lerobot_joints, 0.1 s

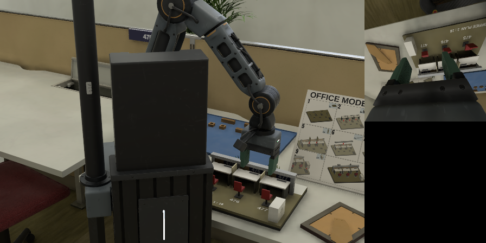R joints 123 11 129 -1 41 -82, -125 -278 178, 1 2 -100, 65 76 2, 70. Torso joints 489. Base. Camera -1267 136 812, 91 -16 -39, -17 -99 0
{"j1.pos": 123.4, "j2.pos": 11.3, "j3.pos": 129.4, "j4.pos": -0.7, "j5.pos": 40.5, "j6.pos": -82.4, "grip.pos": 74, "t1.pos": 489.4, "forward.pos": 0.0, "left.pos": 0.0, "turn_left.pos": 0.0}

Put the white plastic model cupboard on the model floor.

{"done": true}
